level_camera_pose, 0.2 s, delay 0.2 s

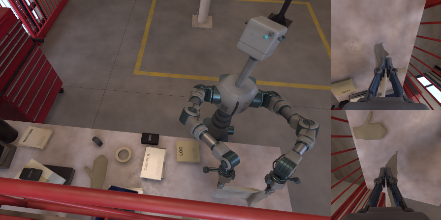R 275 1119 244, -4 95 -29, 11 30 95, 2. L 516 1118 215, -3 96 -29, -12 -29 -95, 2. Base. Camera 1727, -1 84 54, 100 1 0
R569780311496595471511530595002 L629779304497596471488471405002 B500500500

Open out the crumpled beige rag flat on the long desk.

R568781311497596471511530595000 L630780304496596471489471405003
